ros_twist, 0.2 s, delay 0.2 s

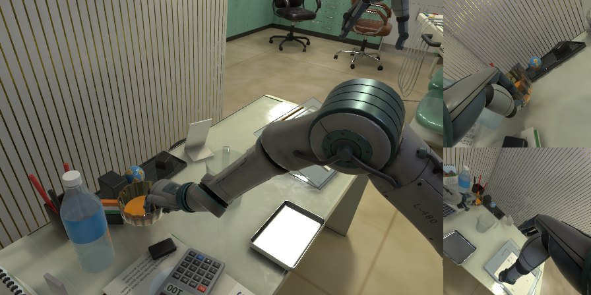R 474 0 1262, 0 0 -100, 90 44 0, 93, tips 15 -10 122, 21 103 119, 4 105 123, -13 105 119, -28 101 98. L 645 432 851, 31 12 -94, -87 -37 -34, 0, tips 18 -41 121, 20 -56 121, 7 -51 121, -12 -52 119, -27 -60 107. Camera 110 644 1433, 66 -49 -57, -57 -82 3

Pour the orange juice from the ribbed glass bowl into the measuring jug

right_twist: {linear: {x: 0.000, y: 0.000, z: 0.000}, angular: {x: 0.00, y: 0.00, z: 0.00}}
right_gripper: {position: 0.093}
right_thumb: {thumb_x: 0.000, thumb_y: 0.000, thumb_z: 0.000}
right_index: {index_x: 0.000, index_y: 0.000, index_z: 0.000}
right_middle: {middle_x: 0.000, middle_y: 0.000, middle_z: 0.000}
right_ring: {ring_x: 0.000, ring_y: 0.000, ring_z: 0.000}
right_little: {little_x: 0.000, little_y: 0.000, little_z: 0.000}
left_twist: {linear: {x: 0.000, y: 0.000, z: 0.000}, angular: {x: 0.00, y: 0.00, z: 0.00}}
left_gripper: {position: 0.000}
left_thumb: {thumb_x: 0.000, thumb_y: 0.000, thumb_z: 0.000}
left_index: {index_x: 0.000, index_y: 0.000, index_z: 0.000}
left_middle: {middle_x: 0.000, middle_y: 0.000, middle_z: 0.000}
left_ring: {ring_x: 0.000, ring_y: 0.000, ring_z: 0.000}
left_little: {little_x: 0.000, little_y: 0.000, little_z: 0.000}
